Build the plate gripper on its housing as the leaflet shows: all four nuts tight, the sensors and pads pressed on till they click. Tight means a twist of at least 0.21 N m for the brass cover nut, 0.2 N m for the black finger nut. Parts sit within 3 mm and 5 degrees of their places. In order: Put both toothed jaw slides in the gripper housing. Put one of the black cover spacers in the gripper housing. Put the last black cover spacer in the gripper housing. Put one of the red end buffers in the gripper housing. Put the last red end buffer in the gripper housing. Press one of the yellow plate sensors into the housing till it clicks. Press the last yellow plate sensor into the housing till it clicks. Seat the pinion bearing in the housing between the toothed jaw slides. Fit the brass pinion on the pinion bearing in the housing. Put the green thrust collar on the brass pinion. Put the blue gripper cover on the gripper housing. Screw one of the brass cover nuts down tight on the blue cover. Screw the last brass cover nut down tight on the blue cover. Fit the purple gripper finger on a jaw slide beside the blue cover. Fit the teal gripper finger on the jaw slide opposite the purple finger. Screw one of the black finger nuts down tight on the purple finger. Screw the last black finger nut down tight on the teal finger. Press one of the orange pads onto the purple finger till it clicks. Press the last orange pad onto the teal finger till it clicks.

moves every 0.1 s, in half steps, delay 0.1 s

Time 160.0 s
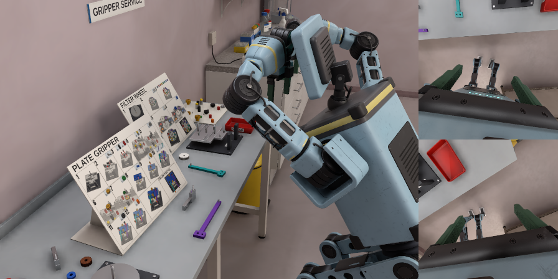C526 R590645702499600500560500580110e664609687 L562636607501600500561499579110e523610547

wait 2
R503498501
R508498503500502500500
R513496505
R517494508503502501500
R522492510503504501500e521494493
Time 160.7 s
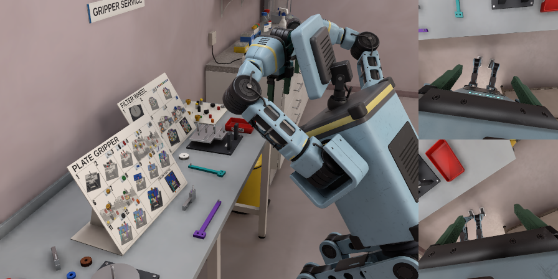C526 R591645703499600500561500579110e665609687 L562636607501600500561499579110e523610547

R527492512503506501500e525492491
R532490512503506501500e527494492
R537490514503506501500e532498492
R541492514503506501500e534500493
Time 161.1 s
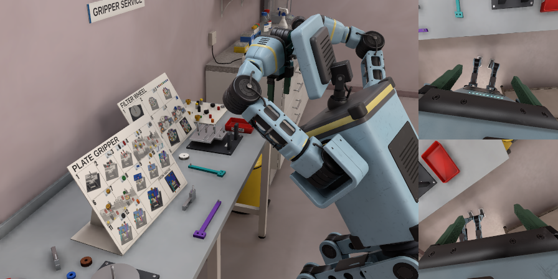C526 R597643705498600503564499577110e670608686 L562636607501600500561499579110e523610547

R546492514501506502500e538500492
R549492515501506502500e540500491
R552494514501508502500e542504492
R554496513501508502500e546508490
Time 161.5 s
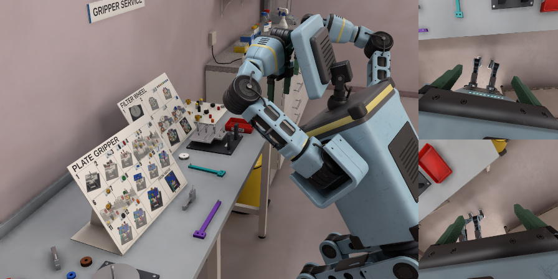C526 R607641709497600504568499574110e679608684 L562636607501600500561499579110e523610547

R556498512499506503500e548512489
R557500509497506503500e549514491
R558504507497508503500e551518490
R557510505497506503500e551522490
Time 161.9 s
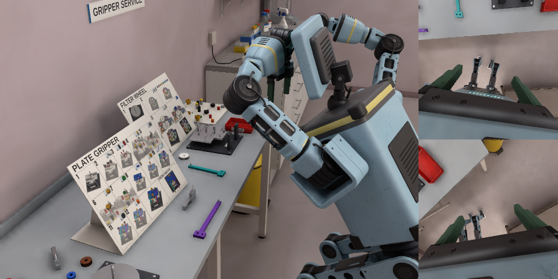C526 R620641711495600503572502570110e690611682 L562636607501600500561499579110e523610547

R554514504495504504500e549526491
R552516503494504505500e547528492
R549522498494502505500e545534493
R544526496494500505500e543538494
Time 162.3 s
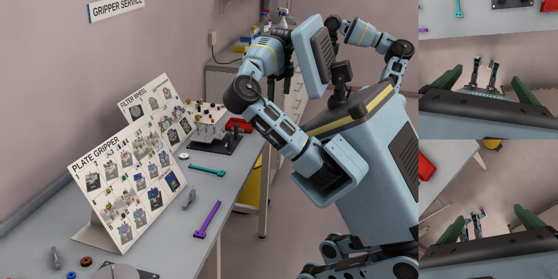C526 R632644712491600500574507567110e701617680 L562636607501600500561499579110e523610547

R539528494492500506500e540542497
R533530490492498506500e537544499
R525534487492494506500e531548501
R518536485490492507500e525546502
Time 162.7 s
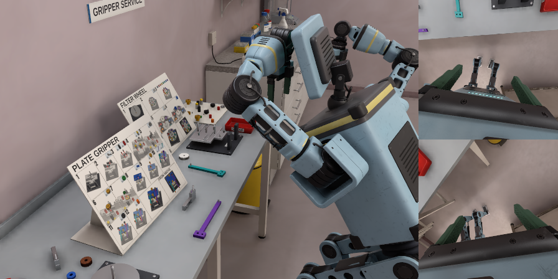C526 R641650711486599494573514567110e710626679 L562636607501600500561499579110e523610547

R512536483490490507500e520546504
R504534480493488508500e515550509
R499534478493486508500e509550511
R492532477494484505500e502548514
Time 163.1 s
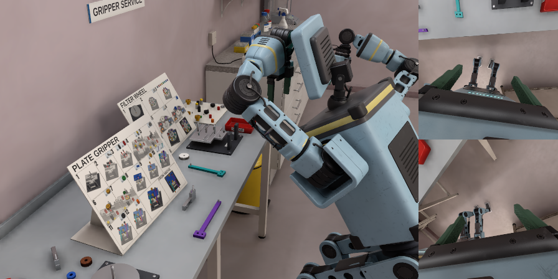C526 R643658707480597487567523571110e715637681 L562636607501600500561499579110e523610547

R487530475494482505500e495546518
R481528473495482504500e491544519
R478524470497480503500e486542522
R475520469497478503500e483534521
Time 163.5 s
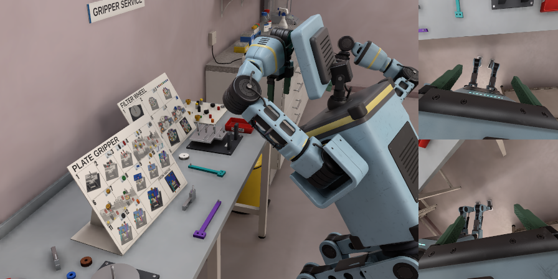C526 R641665702478595480556529578110e714647684 L562636607501600500561499579110e523610547

R473518470499476503500e478532523
R471514469501476502500e476528524
R471510469502476504500e474520525
R473508468503476503500
